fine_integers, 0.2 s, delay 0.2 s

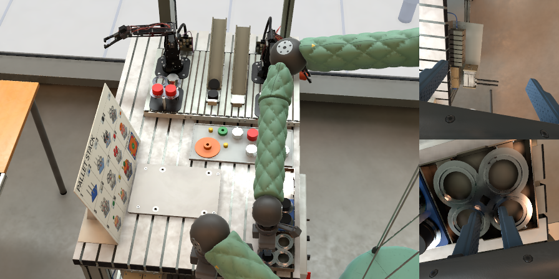R 571 221 -3, -9 -1 -100, -11 99 0, 26. L 698 482 276, 0 0 -100, 0 100 0, 110. Base. Camera 566 1105 1601, 13 -61 -78, -98 -20 0
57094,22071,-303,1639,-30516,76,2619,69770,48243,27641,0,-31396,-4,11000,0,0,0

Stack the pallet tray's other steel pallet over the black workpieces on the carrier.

57091,22013,2573,1641,-30517,56,52,69778,48250,27637,-1,-31400,1,11000,-3,-4,1
